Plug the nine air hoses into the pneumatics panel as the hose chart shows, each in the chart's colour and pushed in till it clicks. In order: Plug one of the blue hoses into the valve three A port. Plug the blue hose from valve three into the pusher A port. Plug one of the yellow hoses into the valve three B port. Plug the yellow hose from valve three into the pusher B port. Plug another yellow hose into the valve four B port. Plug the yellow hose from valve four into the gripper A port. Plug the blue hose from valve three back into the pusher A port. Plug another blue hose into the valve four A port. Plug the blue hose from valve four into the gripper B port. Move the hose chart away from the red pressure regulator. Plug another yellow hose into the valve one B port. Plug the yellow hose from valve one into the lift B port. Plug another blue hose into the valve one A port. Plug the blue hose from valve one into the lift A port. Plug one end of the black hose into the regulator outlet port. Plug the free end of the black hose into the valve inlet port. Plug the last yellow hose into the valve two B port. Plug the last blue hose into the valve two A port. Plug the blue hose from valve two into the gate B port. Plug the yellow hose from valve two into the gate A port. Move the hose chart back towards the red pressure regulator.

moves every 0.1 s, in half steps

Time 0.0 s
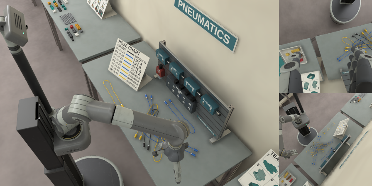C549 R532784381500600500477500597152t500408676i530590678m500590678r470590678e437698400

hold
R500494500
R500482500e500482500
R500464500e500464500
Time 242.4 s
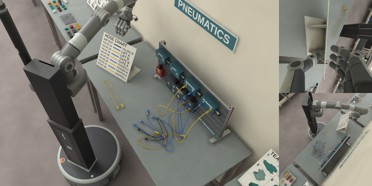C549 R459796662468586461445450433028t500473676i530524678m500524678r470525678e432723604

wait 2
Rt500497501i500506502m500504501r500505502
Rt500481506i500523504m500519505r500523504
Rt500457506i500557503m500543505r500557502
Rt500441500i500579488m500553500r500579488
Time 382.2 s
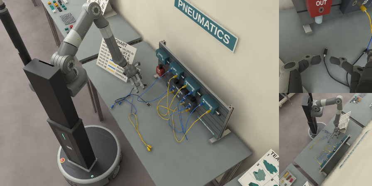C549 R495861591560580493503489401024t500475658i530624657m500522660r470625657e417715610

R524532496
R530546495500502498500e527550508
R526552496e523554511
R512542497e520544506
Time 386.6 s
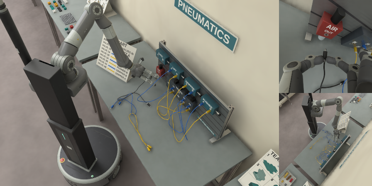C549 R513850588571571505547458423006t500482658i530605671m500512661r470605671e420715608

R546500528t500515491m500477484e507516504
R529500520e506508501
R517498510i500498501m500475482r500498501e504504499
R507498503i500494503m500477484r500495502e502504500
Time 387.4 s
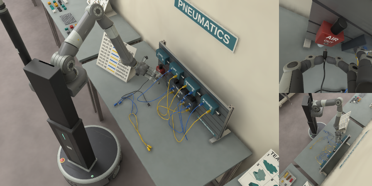C549 R519850591571570505547458422006t500482659i530596676m500512661r470595676e422717609

hold
R500500500
R507500504500500498500
R517500510
R519500512
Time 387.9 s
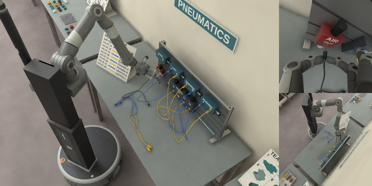C549 R521850592571570505547458422006t500483659i530596676m500512661r470595676e422718609

R517500510
R512500507
R510498506501498498500
R507498504507494488500t500512493i500499500m500481487r500500501
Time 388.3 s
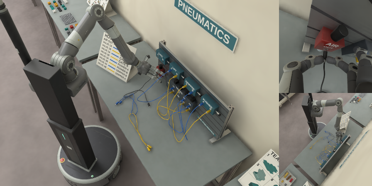C549 R523850594572570505547458423006t500483659i530596676m500512661r470595676e423719609

R505500503512490481500t500514492m500477485
R504500501515488476500t500516490m500475482
R504498501515488476500t500518488m500472479r500499500
R502498501513490476500t500520487m500469476
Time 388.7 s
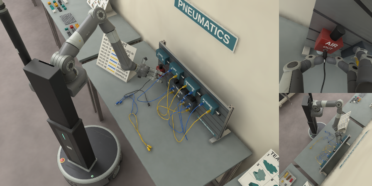C549 R524849594581556517546458422006t500483658i530594676m500512661r470595677e426726610

R502498501515490476500t500522485m500467473
R504500501515488476500
R504500501513488476500
R504500501513488476500
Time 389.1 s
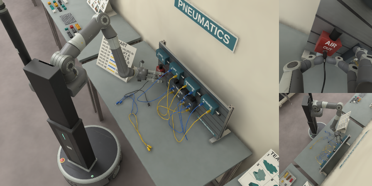C549 R523849594587540529545457422005t500483659i530594676m500511661r470594676e430736610

R507500503513488478500
R510500506512492483500
R512498507509494487500
R515496511
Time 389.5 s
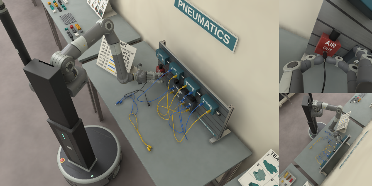C549 R524849594589526537545458421006t500483659i530594676m500511660r470594676e436745608

R517496512501498496500
R520496514
R522498513e495504505
hold
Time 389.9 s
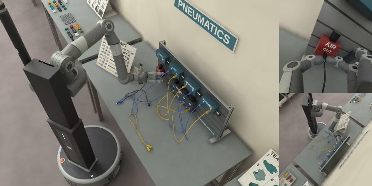C549 R525849595589525538545457422006t500483658i530594676m500512660r470594676e436746608

hold
hold
hold
R513498509t500512493m500481489
R510498506t500500499m500499500
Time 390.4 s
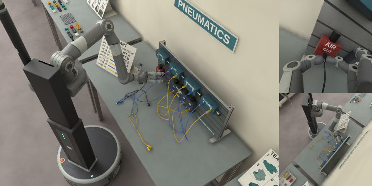C549 R525849595589525538545457422006t500482659i530594676m500512660r470594676e435746609

R505498503t500498500m500501500
R496498501t500497500m500503500
R481490496t500496500m500504500
R463478490t500492500i500509496m500509500r500509496
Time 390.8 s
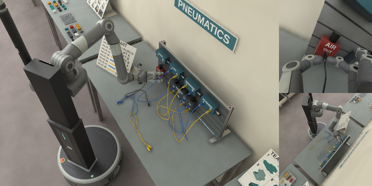C549 R523848595589524538545457422010t500480658i530594676m500514660r470594676e435745609

R443472478497504505500t500489500i500516491m500514500r500519490
R427470470496508511500t500491500i500517491r500520489
R415468461495518522500t500495500i500516490r500517489e449418512
R413468455495532530500i500513491r500512490e435392505
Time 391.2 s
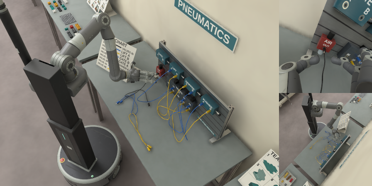C549 R508842588589534531543459419033t500471658i530612667m500527660r470615665e428731611

R429470461502542533500i500512491r500509493e436376489
R450472473508548535500r500506494e438374472
R464478478510554535500i500505496r500504497e440386463
R468482479512558532500r500502498e443406466
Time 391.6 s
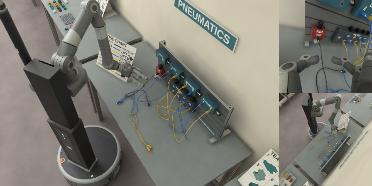C549 R496836580584554502520472406034t500470658i530624657m500528660r470623658e415706606

R477492483512558526500
R489504488510554518500
R496512493507548513500
R499512496504536509500r500503497e443534546
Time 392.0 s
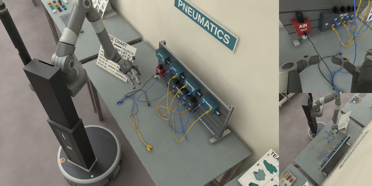C549 R492836576571566476485481403034t500470658i530625657m500528660r470620661e405700607

R501510498501526506500r500503497e446542548
R504506499500522502500r500503497e461538536
R506508499502520501500r500503497
R505508497502520501500r500503497e518504498
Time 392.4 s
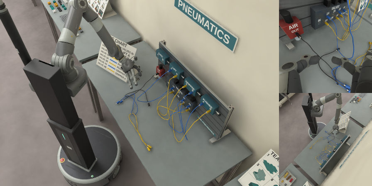C549 R492838576564569465468483407034t500470658i530625657m500528660r470619662e397707614

R505510495502524501500r500506495e552484475
R506514492503532503500e576478457
R508516490503538503500e583484453
R507516488505542503500e577498461
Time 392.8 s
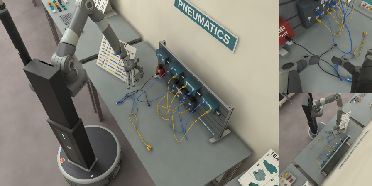C549 R494841574553571453448484416034t500470658i530625657m500528660r470623658e411704607

R511522485507550503500e576512465
R514532480507556503500e584528466
R522546470507556503500e595542459
R528556462506552501500t500505500m500495500e603550449
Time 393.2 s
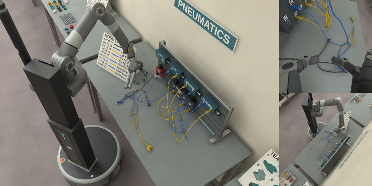C549 R496848569530574440419487443034t500470658i530625657m500528660r470624657e429710599

R531562456504544499500e603558441
R532564453502536500500m500495500e597564434
R532566453502534500500t500502499i500499500m500496498e587568432
R531560458501530498500t500508496i500497503m500486493r500497503e570564438
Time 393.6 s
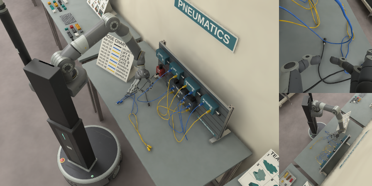C549 R503862559510574434405487471024t500475658i530624658m500522660r470624657e451725585

R522542470501522498500t500500499i500500499m500496498r500500499e547548454
R512524483502512500500t500506497i500496503m500489496r500497502e526526469
R504510493502504500500t500498502i500502498m500507504r500502498e514510480
R501504498e509502486
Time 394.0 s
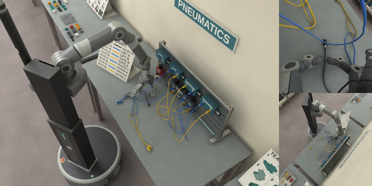C549 R506869554503575434402488482011t500479656i530621659m500513656r470622659e458732577

R500502500500500500500t500497502e507500486
Re505500488
hold
hold
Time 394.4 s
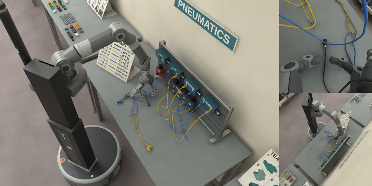C549 R506869554503575434402488482022t500476658i530624657m500521660r470624657e459733575

hold
R504504481
R507510461
R510514446500502500500
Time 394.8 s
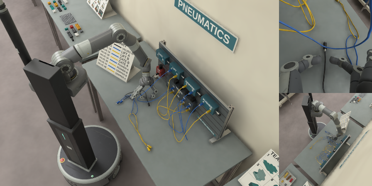C549 R507871549503575434402488482022t500476658i530624657m500522660r470624657e460733574

R511516444
R508518457
R504516474
R502510489
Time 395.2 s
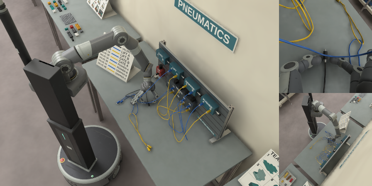C549 R508874541503575434402488483022t500476657i530624657m500522660r470624657e463735570

hold
hold
Rt500505501m500496500
Rm500495500
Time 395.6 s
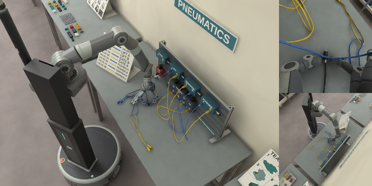C549 R509874540503575434402489483019t500478657i530624657m500520660r470624657e463735570

Rt500505501
Rt500504500m500495500
Rm500495500
Rt500503500m500495500
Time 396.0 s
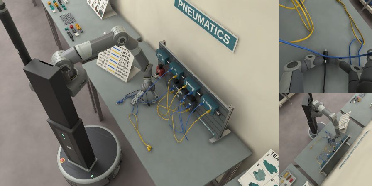C549 R509874540503575434402488483009t500483657i530624657m500514660r470624657e463735569

Rm500495500
Rt500502499i500499501m500495497r500499501
R498500500t500502499i500497503m500494497r500497503
R498492500i500495504r500495504
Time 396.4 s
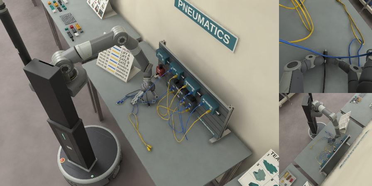C549 R508874540503575434402488483007t500483658i530623658m500513660r470623658e463735569

R499484504t500503498i500495504m500494497
R495480524t500504498i500495504m500493497
R492480545i500494505r500494504
R490472554500500500500t500505498i500494505m500492496r500493505
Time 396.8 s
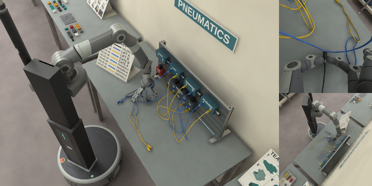C549 R507869547503575434402488482006t500483658i530616664m500513660r470617663e461732571

R490466552i500493505m500491495
R493468539t500506497m500490495r500495504e494480499
R496476526i500496503m500489494r500495504e504488483
R498488511t500507496i500495503r500494504e505496486
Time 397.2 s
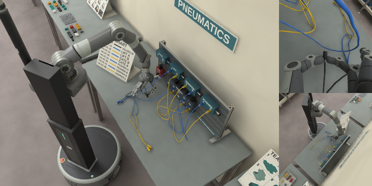C549 R506863555503575434402488483006t500483658i530611668m500512660r470610668e459728572

R499496504t500508496i500495503m500488493r500494504
R499498502m500487493r500495503
Rt500509495i500496502m500486492r500495503
Ri500495503r500495502
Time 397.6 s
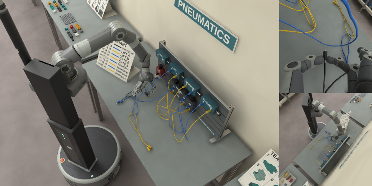C549 R506863555503575434402488483006t500483658i530605671m500513661r470604672e459728572

Ri500494503m500485491r500495502
Rt500510494i500494503m500484490r500495502
hold
Ri500496502m500483490r500496502
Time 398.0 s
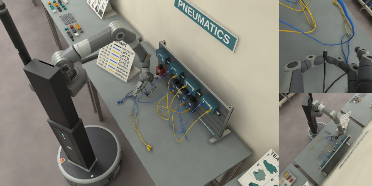C549 R506863555503575434402488483006t500483658i530599674m500513660r470599674e459728572

hold
Ri500497502r500497502
R500500500
hold
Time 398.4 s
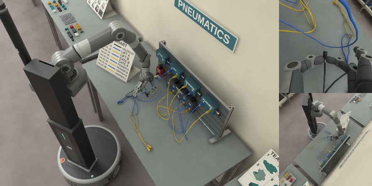C549 R506863555503575434402488483006t500483658i530596676m500512661r470596676e459728572

hold
hold
hold
hold
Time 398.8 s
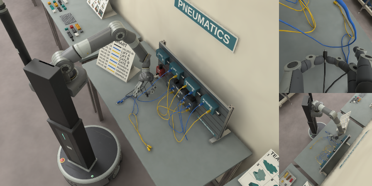C549 R506863555503575434402488483006t500483658i530596676m500512661r470596676e459728572

hold
hold
hold
R488494509502498500500
R474486519506496499500
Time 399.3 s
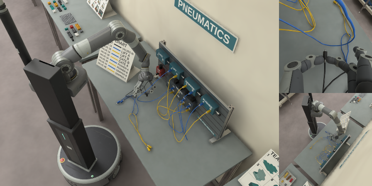C549 R504862556504576435402489482006t500483658i530596676m500512661r470596676e459727572

R455474533508490498500
R443468544508484500500
R457474543505468505500t500512493m500481488r500499500
R479486534498450509500t500511494m500483490
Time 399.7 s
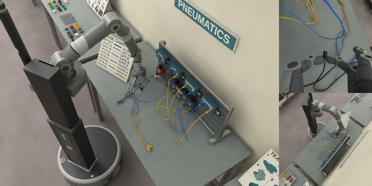C549 R495857565515579440408488462006t500483658i530596676m500512661r470595676e452715575

R497496523492440510500t500513493m500480487
R509502519490436509500t500515491m500477484e487492513
R512504516489436507500t500517489m500474481e490494511
R514504515487436507500t500518488m500471479e487494515
